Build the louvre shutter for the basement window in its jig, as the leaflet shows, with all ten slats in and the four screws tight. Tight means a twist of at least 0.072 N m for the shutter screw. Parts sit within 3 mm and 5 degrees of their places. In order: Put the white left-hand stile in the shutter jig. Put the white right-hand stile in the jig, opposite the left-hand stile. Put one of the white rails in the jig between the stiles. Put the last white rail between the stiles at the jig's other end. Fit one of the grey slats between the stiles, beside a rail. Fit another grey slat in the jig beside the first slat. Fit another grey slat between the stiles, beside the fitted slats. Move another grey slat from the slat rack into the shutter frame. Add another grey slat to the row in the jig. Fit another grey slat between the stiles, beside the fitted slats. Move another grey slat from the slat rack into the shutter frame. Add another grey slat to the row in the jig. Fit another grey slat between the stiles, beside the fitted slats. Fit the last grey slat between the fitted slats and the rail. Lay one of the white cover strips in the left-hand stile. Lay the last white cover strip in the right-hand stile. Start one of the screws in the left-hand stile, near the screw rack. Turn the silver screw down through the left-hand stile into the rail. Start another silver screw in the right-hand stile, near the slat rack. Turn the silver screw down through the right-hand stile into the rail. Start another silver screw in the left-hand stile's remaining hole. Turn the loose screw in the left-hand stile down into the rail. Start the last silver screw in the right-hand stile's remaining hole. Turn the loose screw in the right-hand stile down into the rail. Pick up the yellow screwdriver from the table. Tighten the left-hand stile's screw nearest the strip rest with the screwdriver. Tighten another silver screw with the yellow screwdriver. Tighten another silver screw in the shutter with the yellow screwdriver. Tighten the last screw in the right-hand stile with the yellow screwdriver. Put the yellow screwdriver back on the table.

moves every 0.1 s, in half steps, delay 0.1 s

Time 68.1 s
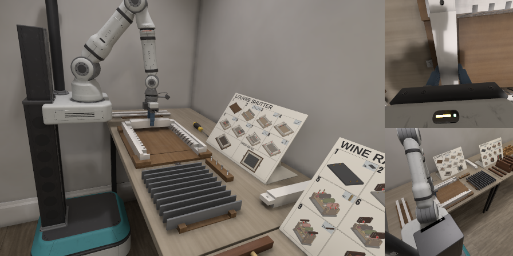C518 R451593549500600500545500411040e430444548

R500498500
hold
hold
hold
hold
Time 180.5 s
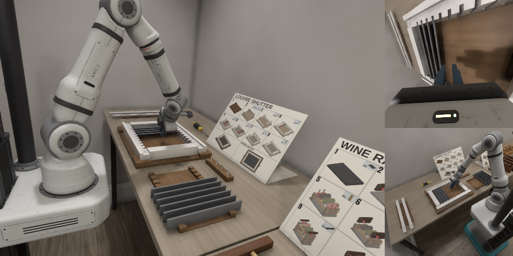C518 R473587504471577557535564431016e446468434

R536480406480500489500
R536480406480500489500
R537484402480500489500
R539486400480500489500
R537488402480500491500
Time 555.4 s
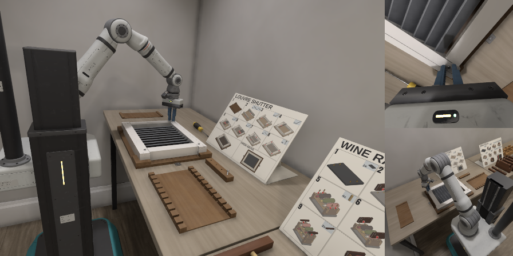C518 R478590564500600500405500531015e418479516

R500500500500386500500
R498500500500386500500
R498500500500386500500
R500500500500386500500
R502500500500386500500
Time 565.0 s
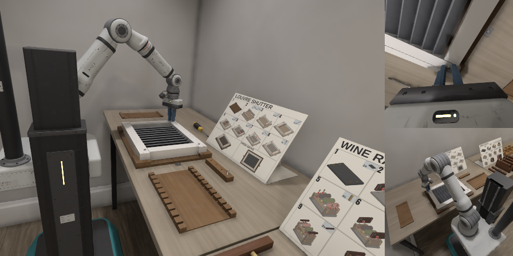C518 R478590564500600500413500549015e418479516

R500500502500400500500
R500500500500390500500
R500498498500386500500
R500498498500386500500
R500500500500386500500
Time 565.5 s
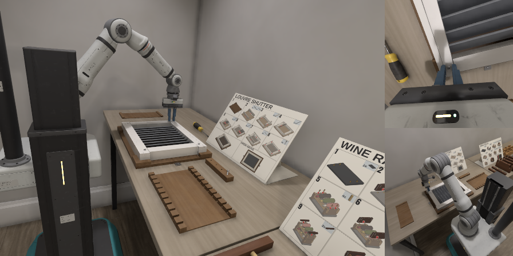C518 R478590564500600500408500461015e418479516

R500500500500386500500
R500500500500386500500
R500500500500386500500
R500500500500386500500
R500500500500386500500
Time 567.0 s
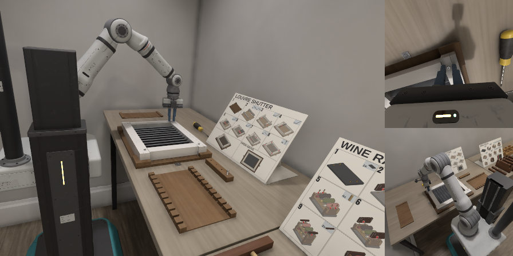C518 R479590564500600500595500532015e418479516

R500500500500386500500
R500500500500386500500
R498498500500386500500
R500498502500386500500
R500500502500390500500
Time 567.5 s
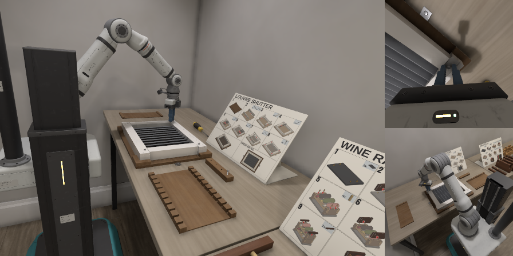C518 R479590564500600500523500597015e418479516

R500500500500408500500
R500500500500432500500
R500498498500464500500
R500500500
R500500500500498500500
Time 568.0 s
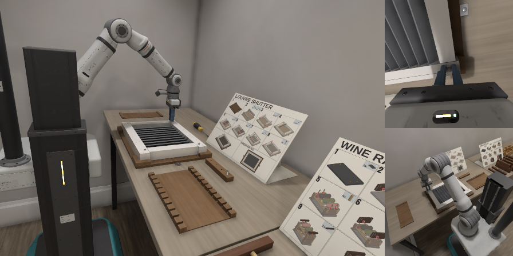C518 R479590565500600500462500593015e418479517

R500500500500500500485
hold
hold
hold
hold
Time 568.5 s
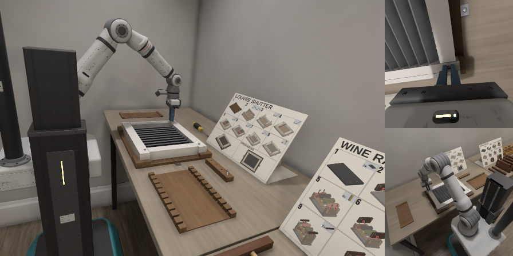C518 R479590565500600500462500593008e418479517

hold
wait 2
R500500500500522500500
R500500500500550500500
R500500500500580500500
R500500500500600500500
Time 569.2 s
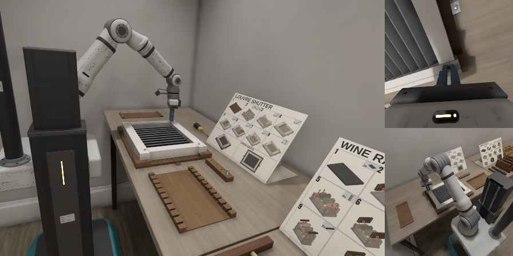C518 R479590565500600500485500599007e418479516

R500500500500610500500
R500500500500614500500
R500498500500614500500
R500500500500614500500
R500500500500614500500
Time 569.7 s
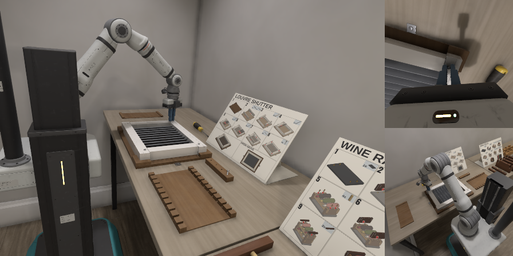C518 R479590564500600500574500567008e418479516

R500500500500614500500
R500498500500616500500
R500498500500616500500
R500500502500614500500
R500500502500614500500
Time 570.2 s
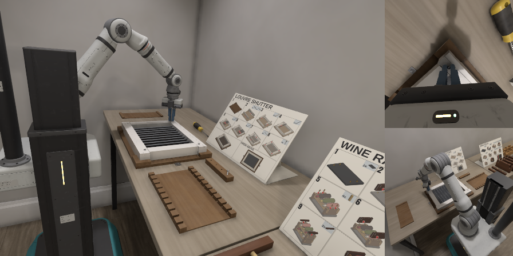C518 R479590563500600500598500481008e418478516

R500500500500614500500
R500500500500614500500
R500500500500614500500
R500500500500614502500
R500500500500614502500
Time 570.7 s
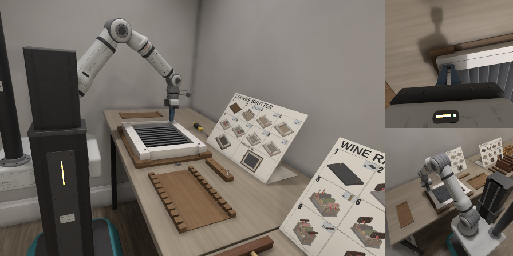C518 R479590563501600500526500403008e418479517

R500500500500616500500
R500500500500614500500
R500498500500614500500
R500498500500614500500
R500498500500616498500
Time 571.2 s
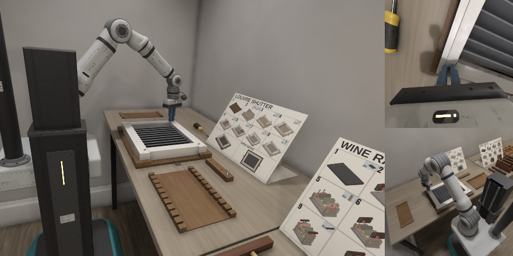C518 R478590563499600500431499428008e418479517

R500500502500614498500
R500500500500614500500
R502500500500614500500
R502500500500612500500
R502500500500592498500
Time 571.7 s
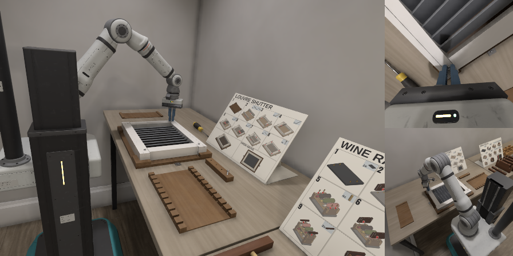C518 R478590564499600500402499521008e418479516

R502498500500568498500
R500498500500536500500
hold
R500500500500502500500
hold
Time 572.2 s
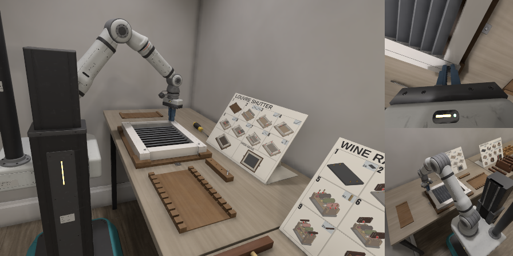C518 R478590565499600500419500559008e418479516

hold
R500500500500500500514
R500500500500500500507
hold
hold
R500498500500498500507
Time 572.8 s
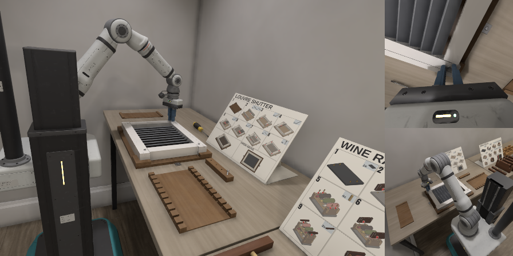C518 R478590565500600500419500559015e418479517

R500486498500488500500
R502472498500480500500
R504460491500474498500
R509456482500470500500
R518466466500466500500
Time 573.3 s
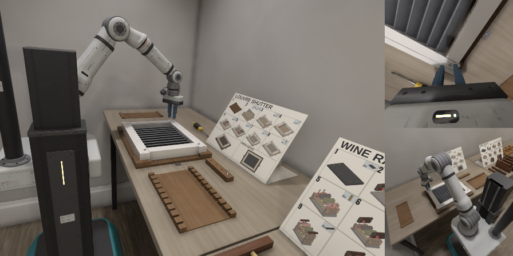C518 R479584563500600500411500546022e416477515

R528480450500464500500
R536492439500460500500
R537498432500456500500
R539500432500450500500
R539500432500444498500
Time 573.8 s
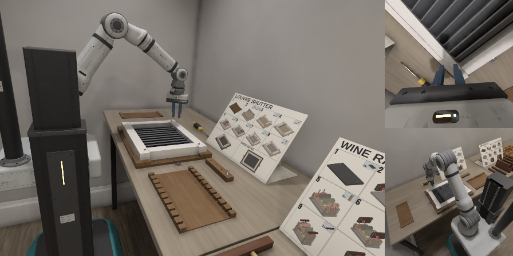C518 R486580549500600500401500512022e417475508

R539500432500436498500
R538500430498432498500
R539500432498426500500
R539500432498420500500
R539500432500414500500
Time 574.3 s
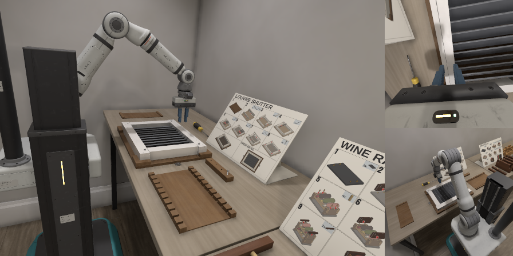C518 R496580530501600500412501453022e421475501

R538500430500410498500
R536500430500406498500
R537500432498402498500
R539500432498400498500
R539500432500398498500
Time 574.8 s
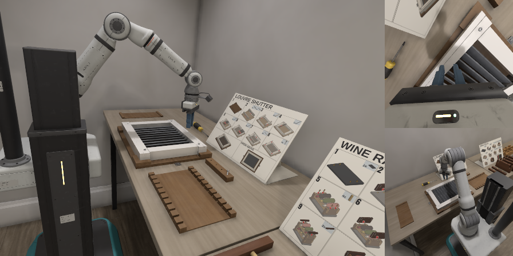C518 R506580512501600501475501403022e426476494

R539500432500398500500
R538500430498398500500
R538500430498398498500
R539500432500400498500
R537500432500404498500
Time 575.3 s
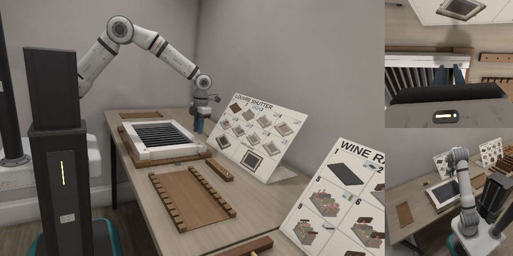C518 R516580494501600502561501421022e432480486

R538500430498406498500
R538500430498412498500
R537500432498416498500
R537502432500422498500
R536500430500428500500
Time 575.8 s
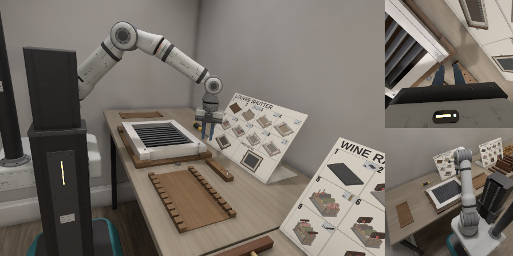C518 R526580476501600501599499488022e438485478

R538500430498434500500
R537500432498440498500
R537500434500446498500
R537500432500450498500
R539504432500456500500
